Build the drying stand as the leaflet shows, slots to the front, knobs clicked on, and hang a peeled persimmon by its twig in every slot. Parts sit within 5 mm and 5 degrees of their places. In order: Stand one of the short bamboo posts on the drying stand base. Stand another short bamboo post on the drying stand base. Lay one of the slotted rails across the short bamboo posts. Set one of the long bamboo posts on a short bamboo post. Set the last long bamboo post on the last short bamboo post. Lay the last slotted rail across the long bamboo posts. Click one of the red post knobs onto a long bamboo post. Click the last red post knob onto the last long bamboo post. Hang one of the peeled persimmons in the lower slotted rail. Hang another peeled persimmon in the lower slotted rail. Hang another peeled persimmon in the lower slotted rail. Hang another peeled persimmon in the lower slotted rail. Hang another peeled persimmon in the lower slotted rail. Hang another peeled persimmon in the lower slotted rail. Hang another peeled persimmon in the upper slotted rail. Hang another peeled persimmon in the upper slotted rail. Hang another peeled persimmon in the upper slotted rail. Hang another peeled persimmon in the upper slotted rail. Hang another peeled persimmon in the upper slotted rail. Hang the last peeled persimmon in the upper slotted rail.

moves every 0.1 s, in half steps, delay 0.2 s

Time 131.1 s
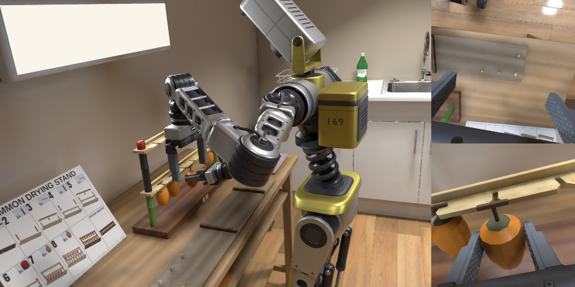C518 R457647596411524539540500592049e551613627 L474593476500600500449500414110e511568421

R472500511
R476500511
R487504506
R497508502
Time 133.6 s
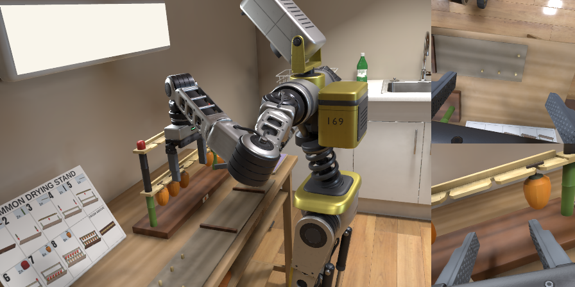C518 R492646623420525555557500582062e576609645 L474593476500600500449500414110e511567421

R582500580502516499500
R582500580502516499500
R584498582500518500500
R584498582500518500500
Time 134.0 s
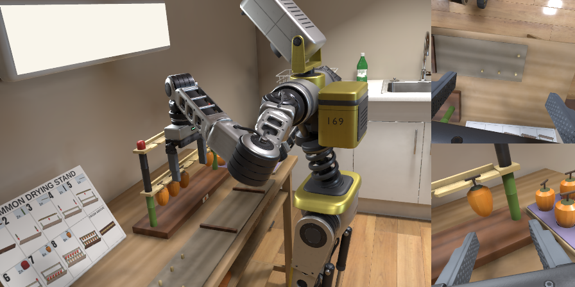C518 R512646643429524566568500574062e596599653 L474593476500600500449500414110e511567421

R584500579500516500500
R584500579500516500500
R585498581500516500500
R585498581500516500500
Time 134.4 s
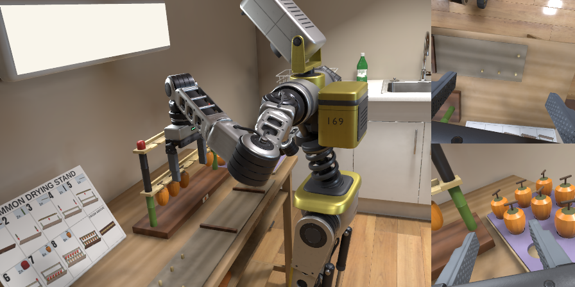C518 R529645658436524573575500566062e607591655 L474593476500600500449500414110e512567421

R585500581500518500500
R582500580500518500500
R584498579500516500500
R585498581500516500500
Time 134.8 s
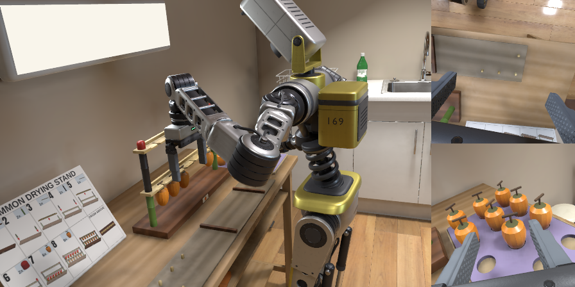C518 R547645676446524580583500556062e619580655 L474593476500600500449500414110e512567421

R584498579502516499500
R576500570502516499500
R564500559500512500500
R542500540500508500500
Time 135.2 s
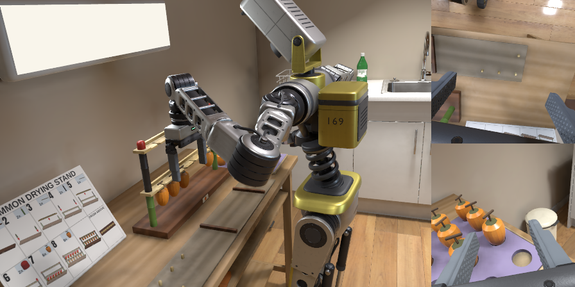C518 R565645693455524586589500546062e625570653 L474593476500600500449500414110e511567421

R518500517
R504500502
hold
hold
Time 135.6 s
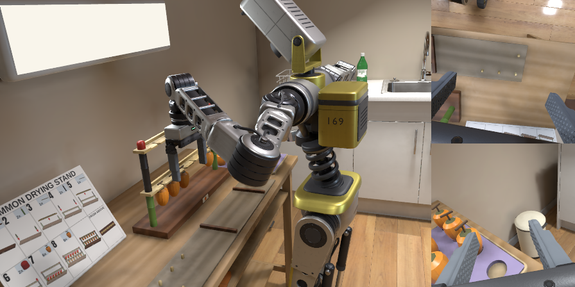C518 R572645700459524588591500542062e627567653 L474593476500600500449500414110e511567421

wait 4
B499500505
B499500518
R497500499 B500500536
L501500497 B501500552
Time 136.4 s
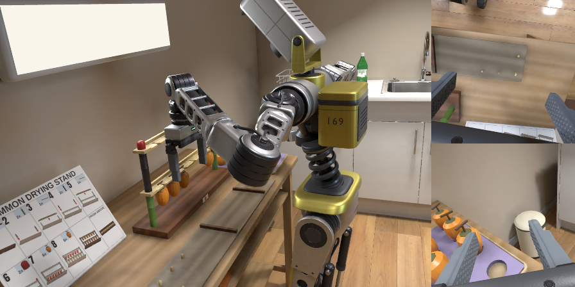C518 R571645699459524588590500543062e625567654 L475593475500600500450500413110e514567420

B500500559
R499500498 B500500558
B500500548
R500500500 B500500533
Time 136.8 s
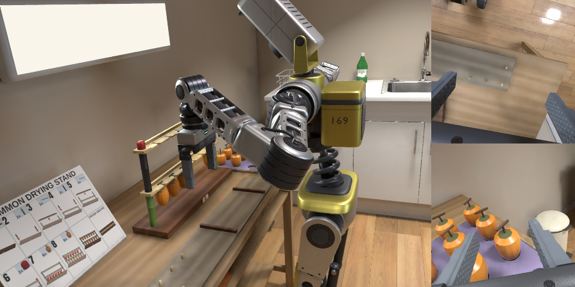C518 R545645697445524580583500556062e604567661 L485593460500600500464500407110e534567412

B500500514
R504500502 L499500503
hold
hold
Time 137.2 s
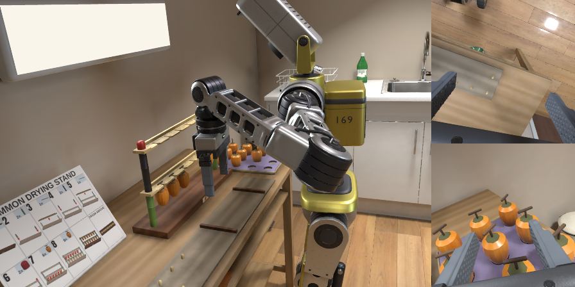C518 R531645694439524576578500563062e596567662 L492593453500600500472500404110e541567410

hold
hold
R501532502500500500497
R501564502
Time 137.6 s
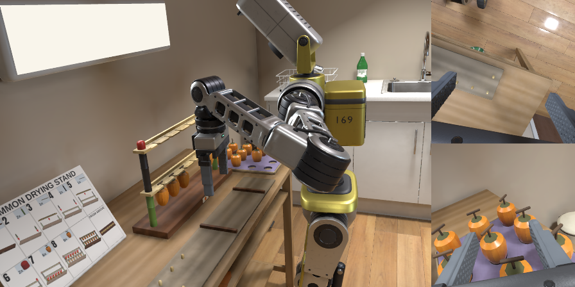C518 R532645694439524576578500563062e596567662 L492593454500600500471500404110e541567410

R500574500
R501568502
R500560500
R500552500499500498500
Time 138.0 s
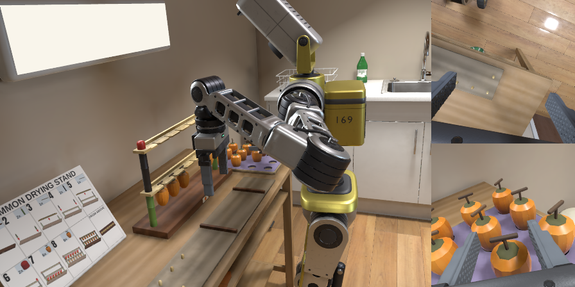C518 R532659695439524576578500563059e591579662 L492593454500600500471500404110e541567410

R500530500
hold
R502500499
hold
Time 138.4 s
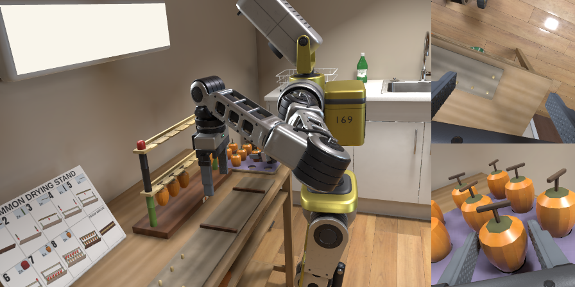C518 R532666695439524575578500563059e588585661 L492593454500600500471500404110e541567410

hold
hold
R499500503
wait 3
R500500500500500500497
hold
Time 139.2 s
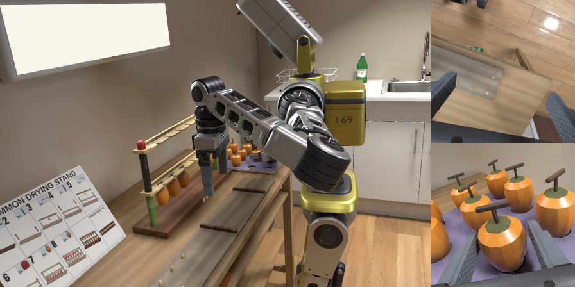C518 R532666695439524576578500563059e589585661 L492593454500600500471500404110e541567410

R500500500500500500497
hold
R500500500500500500497
hold
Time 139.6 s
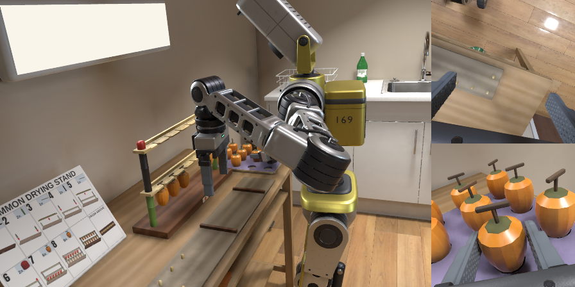C518 R532666695439524576578500563053e589585661 L492593454500600500471500404110e541567410

R500500500500500500497
hold
R498488497500498500497
R494464490
R478450474500496500497
